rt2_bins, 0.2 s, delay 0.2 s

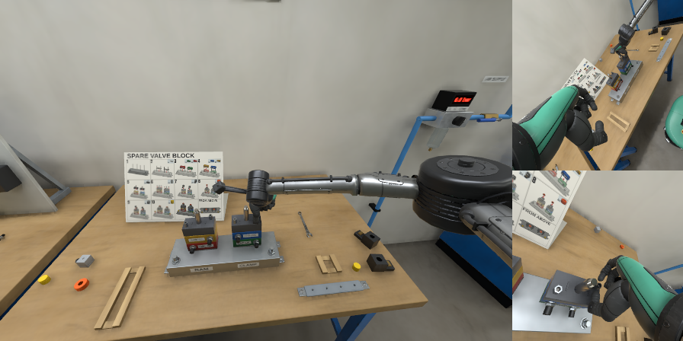R 544 -68 161, -1 0 -100, 96 -26 0, 12, tips 17 28 106, 17 66 108, 7 44 74, -10 40 64, -21 39 59. L 270 328 446, 0 0 -100, -86 51 0, 12, tips 17 -28 106, 17 -67 108, 6 -44 74, -10 -40 66, -21 -39 59. Base. Camera 115 -10 600, 85 -10 -52, -11 -99 1

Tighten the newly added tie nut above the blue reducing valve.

0 127 128 128 128 129 157 222 128 128 128 128 128 128 128 128 128 128 128 128 128 128 128 128 128 128 128 128 128 222 128 128 128 128 128 128 128 128 128 128 128 128 128 128 128 128 128 128
